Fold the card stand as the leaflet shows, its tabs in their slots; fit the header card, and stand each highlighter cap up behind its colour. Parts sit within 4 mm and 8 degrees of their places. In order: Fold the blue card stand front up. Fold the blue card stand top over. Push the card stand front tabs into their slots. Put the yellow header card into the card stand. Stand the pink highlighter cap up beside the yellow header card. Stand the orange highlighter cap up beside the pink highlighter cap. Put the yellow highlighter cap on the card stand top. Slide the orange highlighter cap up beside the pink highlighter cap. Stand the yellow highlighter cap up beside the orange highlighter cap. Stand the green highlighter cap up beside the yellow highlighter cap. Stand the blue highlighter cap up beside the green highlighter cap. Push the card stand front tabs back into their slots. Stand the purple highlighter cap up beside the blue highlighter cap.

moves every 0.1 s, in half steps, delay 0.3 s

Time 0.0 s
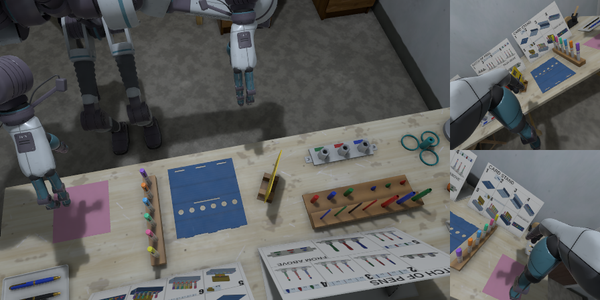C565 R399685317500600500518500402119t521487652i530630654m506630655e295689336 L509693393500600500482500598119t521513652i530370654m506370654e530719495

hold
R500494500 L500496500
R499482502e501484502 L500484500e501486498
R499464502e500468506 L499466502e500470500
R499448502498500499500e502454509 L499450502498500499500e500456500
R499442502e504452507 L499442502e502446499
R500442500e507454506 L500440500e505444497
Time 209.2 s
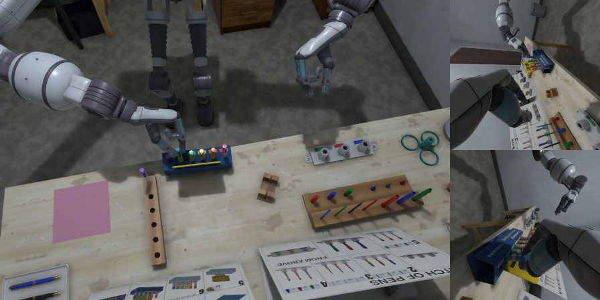C565 R463717349538569439589491546000t522542653i524569655m509556578e319677417 L560683377517565426597500523008t522462654i523422655m509446593e606700512

L396556477507508504500e513462448
L398554477507508504500e503484438
L400554480507508504500e487520430
L402552478507508504500e469554425
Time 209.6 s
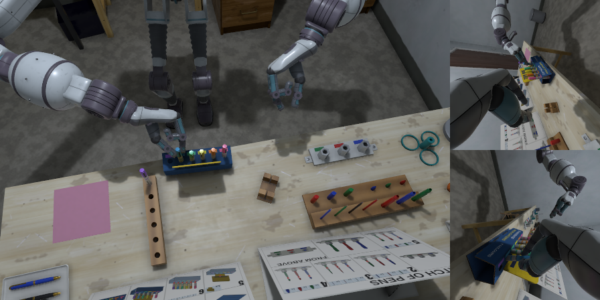C565 R463717349538569439589491546000t522542653i524569655m509556578e319677417 L540694372513569429598501519008t522462654i523422655m509446593e609693505

L398552477507508506500e454578422
L401552476505508505500e444584426
L410554474505506504500
L429548471503504503500
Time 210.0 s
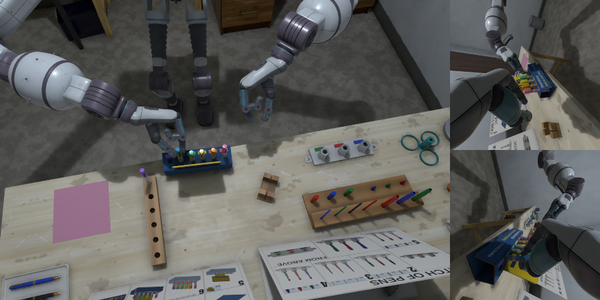C565 R463717349538569439589491546000t522542652i524569655m509556578e319677417 L520705368509573433599502515008t522462654i523422655m509446593e607694491

L452542472504504501500
L470536473502502501500
L480530474
L486528475
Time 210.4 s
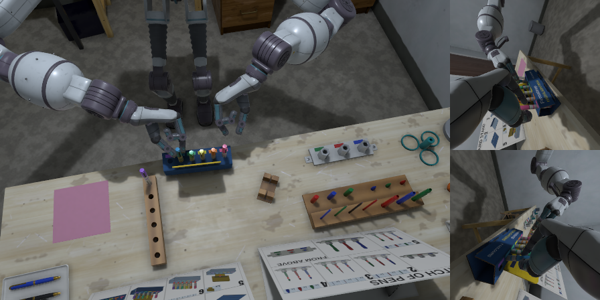C565 R463717349538569439589491546000t522542652i524570655m509556578e319677417 L502715363504576435599504511008t522462654i523422655m509446593e597710478

L490524476
L491520481
L493512488
hold
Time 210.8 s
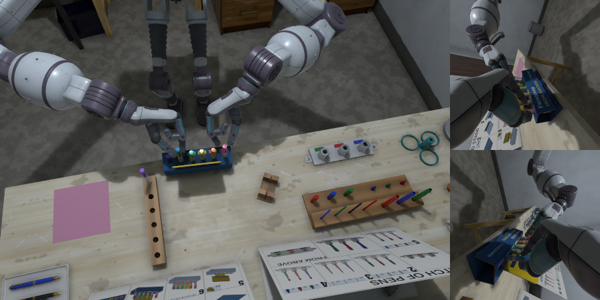C565 R463717349538569439589491546000t522542653i524570655m509556578e319677417 L498722358504576436599504510008t522462654i523422655m509446593e591715473

hold
L502500501
hold
hold
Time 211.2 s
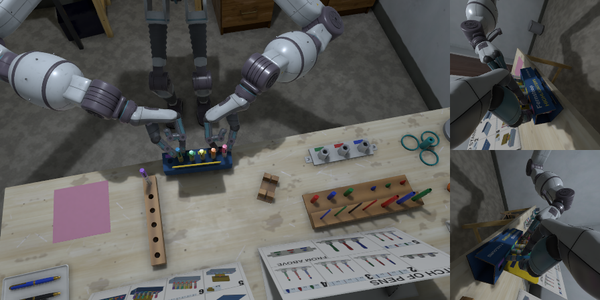C565 R463717349538569439589491546000t522542653i524570655m509556578e319677417 L496724355504576436599504510008t522462654i523422655m509446593e589717471

L500502500
L501506502
L501510502
L502510501
L499510502
